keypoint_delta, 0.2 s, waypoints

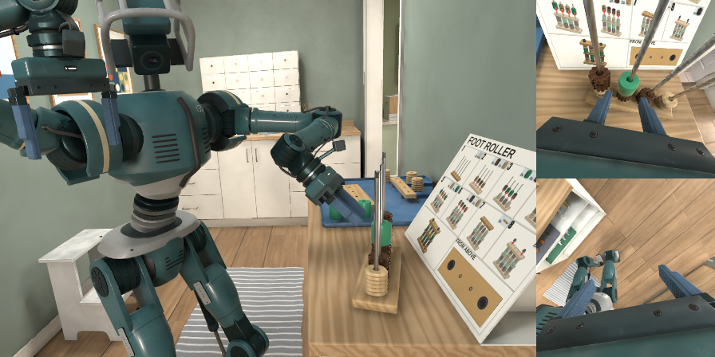R -292 62 535, 0 100 0, -58 0 -82, 110. L 176 282 736, 68 68 -27, -36 0 -93, 47. Base. Camera 408, -2 25 97, 100 7 0

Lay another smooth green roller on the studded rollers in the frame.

R500500500 L500499504501500501501499501 B500500500
